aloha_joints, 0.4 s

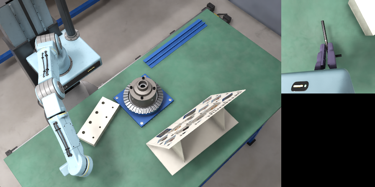R joints 27 63 15 52 -62 120 -52, 599 -248 44, -52 2 -85, 5 100 0, 6. Torso joints 490. Base. Camera 1176 -290 1453, -39 30 -87, 66 75 -4
[0.476, 1.098, 0.258, 0.912, -1.078, 2.101, -0.904, 0.08, 0.490, 0.000, 0.000, 0.000]

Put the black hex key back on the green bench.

[0.440, 1.182, 0.190, 0.796, -1.158, 2.257, -1.054, 0.00, 0.490, 0.000, 0.000, 0.000]
